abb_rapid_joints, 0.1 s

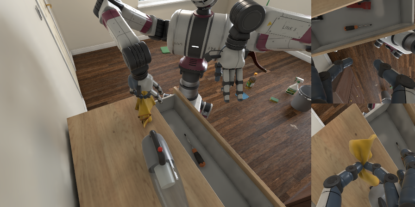R joints 128 24 56 86 -48 -90 -58, 507 -161 350, -25 -6 -97, -25 97 0, 0, tips 0 -10 145, 23 78 145, 0 8 147, -23 77 145. L joints 123 36 90 106 -61 -100 97, 435 134 445, 0 0 -100, -91 -42 0, 40, tips 0 30 145, 23 -101 131, 0 -28 146, -23 -101 131. Torso joints 242. Camera 962 45 826, -65 -21 -73, -31 95 0
T_ROB_R: MoveAbsJ [127.9,24.5,55.9,85.8,-48.1,-89.7,-57.7], vmax, fine, tool0;
T_ROB_R: g_MoveTo 0.0;
T_ROB_R: Set_thumb [0.0,-9.6,145.3];
T_ROB_R: Set_index [23.0,77.9,145.0];
T_ROB_R: Set_middle [0.0,7.7,147.3];
T_ROB_R: Set_ring [-23.0,77.3,144.8];
T_ROB_L: MoveAbsJ [123.2,36.5,90.2,105.9,-61.2,-100.4,96.7], vmax, fine, tool0;
T_ROB_L: g_MoveTo 40.4;
T_ROB_L: Set_thumb [0.0,29.8,145.0];
T_ROB_L: Set_index [23.0,-100.6,131.0];
T_ROB_L: Set_middle [0.0,-28.4,146.4];
T_ROB_L: Set_ring [-23.0,-100.7,131.0];
Set_torso [242.0];

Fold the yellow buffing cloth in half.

T_ROB_R: MoveAbsJ [126.8,27.8,54.7,85.0,-48.9,-89.4,-61.7], vmax, fine, tool0;
T_ROB_R: Set_thumb [0.0,19.4,127.7];
T_ROB_R: Set_index [23.0,77.6,145.4];
T_ROB_R: Set_middle [0.0,-33.3,116.7];
T_ROB_R: Set_ring [-23.0,77.4,144.7];
T_ROB_L: MoveAbsJ [123.1,36.4,90.2,105.9,-61.2,-100.4,96.7], vmax, fine, tool0;
T_ROB_L: g_MoveTo 40.7;
T_ROB_L: Set_thumb [0.0,30.5,144.5];
T_ROB_L: Set_index [23.0,-103.0,128.7];
T_ROB_L: Set_middle [0.0,-28.8,146.0];
T_ROB_L: Set_ring [-23.0,-103.0,128.7];
